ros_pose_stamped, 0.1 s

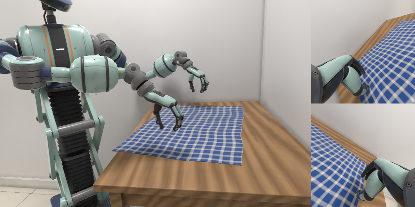R 589 220 851, 6 3 -100, 81 58 7, 40, tips 15 19 124, 21 74 125, 4 75 125, -12 75 122. L 294 647 869, 0 -1 -100, -93 -37 0, 35, tips 16 -24 124, 21 -73 125, 4 -76 125, -12 -75 122. Camera 1162 -198 1117, -81 53 -25, 56 83 -8
right_pose: {position: {x: 0.5887, y: 0.2198, z: 0.8514}, orientation: {x: 0.456, y: 0.889, z: 0.029, w: 0.019}}
right_gripper: {position: 0.0403}
right_thumb: {thumb_x: 0.0154, thumb_y: 0.0191, thumb_z: 0.1239}
right_index: {index_x: 0.0209, index_y: 0.0743, index_z: 0.1253}
right_middle: {middle_x: 0.0041, middle_y: 0.0746, middle_z: 0.1249}
right_ring: {ring_x: -0.0124, ring_y: 0.0752, ring_z: 0.1217}
left_pose: {position: {x: 0.2939, y: 0.6473, z: 0.8690}, orientation: {x: 0.828, y: -0.561, z: 0.005, w: 0.004}}
left_gripper: {position: 0.0351}
left_thumb: {thumb_x: 0.0157, thumb_y: -0.0240, thumb_z: 0.1237}
left_index: {index_x: 0.0209, index_y: -0.0726, index_z: 0.1251}
left_middle: {middle_x: 0.0041, middle_y: -0.0755, middle_z: 0.1248}
left_ring: {ring_x: -0.0124, ring_y: -0.0752, ring_z: 0.1216}

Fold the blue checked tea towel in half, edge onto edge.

right_pose: {position: {x: 0.6030, y: 0.2196, z: 0.8292}, orientation: {x: 0.453, y: 0.892, z: 0.014, w: 0.010}}
right_gripper: {position: 0.0406}
right_thumb: {thumb_x: 0.0153, thumb_y: 0.0195, thumb_z: 0.1238}
right_index: {index_x: 0.0209, index_y: 0.0744, index_z: 0.1252}
right_middle: {middle_x: 0.0041, middle_y: 0.0741, middle_z: 0.1251}
right_ring: {ring_x: -0.0124, ring_y: 0.0751, ring_z: 0.1217}
left_pose: {position: {x: 0.2765, y: 0.6797, z: 0.8335}, orientation: {x: 0.856, y: -0.517, z: 0.001, w: 0.002}}
left_gripper: {position: 0.0402}
left_thumb: {thumb_x: 0.0144, thumb_y: -0.0193, thumb_z: 0.1242}
left_index: {index_x: 0.0209, index_y: -0.0745, index_z: 0.1256}
left_middle: {middle_x: 0.0041, middle_y: -0.0746, middle_z: 0.1253}
left_ring: {ring_x: -0.0124, ring_y: -0.0746, ring_z: 0.1216}
